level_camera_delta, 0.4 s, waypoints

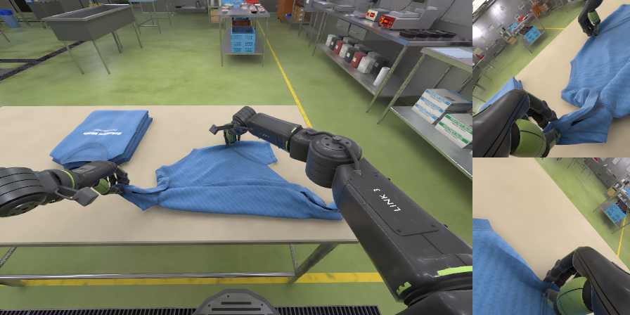R -25 518 581, 0 100 1, -38 -1 93, 0, tips 17 44 122, 22 58 126, 4 58 125, -13 53 122, -28 55 110. L -332 429 293, 2 99 14, -16 14 -98, 0, tips 19 -46 121, 23 -61 126, 5 -58 125, -12 -53 121, -27 -55 109. Base. Head 0 46. Camera 1332, 0 72 70, 100 0 0

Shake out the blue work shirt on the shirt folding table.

R500504499499500500501t503524488i498482493m501493497r500500500l500500500 L446512501496481500500t500478489i497519493m500508496r500500500l500500500 B500500500 E500500
